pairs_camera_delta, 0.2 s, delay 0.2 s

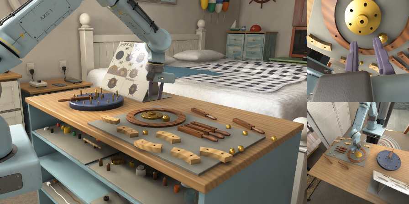R -7 -28 1032, -12 96 26, 99 10 11, 26. Base. Camera 332, 1 -97 -25

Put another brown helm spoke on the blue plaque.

position x=+94 y=+27 z=-66 rotation rx=+1.6 ry=-20.7 rz=-9.2 | base forward=+0 left=+0 turn_left=+0.0
